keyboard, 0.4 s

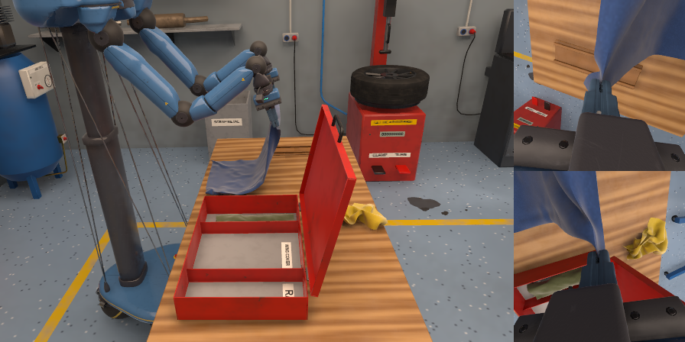R 49 519 1412, 29 96 -1, 96 -29 -2, 2. L 60 519 1748, 29 96 -1, -96 29 2, 2. Base. Camera 834, -2 45 89, 100 4 0

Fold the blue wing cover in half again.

R> d7 r35 l6 L> d6 r36 e1 l6 z2
